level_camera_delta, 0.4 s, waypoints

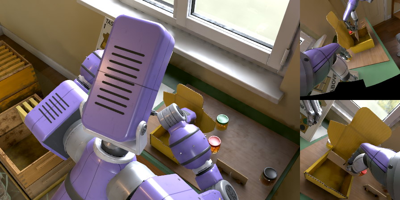R 124 942 751, 3 100 5, 60 -5 80, 0, tips 15 39 124, 21 53 126, 4 52 124, -12 51 122. L -38 927 936, 0 100 0, -92 0 40, 73, tips 15 -3 124, 21 -90 125, 4 -91 125, -12 -91 122. Base. Camera 1071, 0 72 69, 100 0 0

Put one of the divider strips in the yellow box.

R494502506500500500500t501515495i499490497m500498499r500498499 L500500500500500500501t500501501i500500500m500501500r500500500
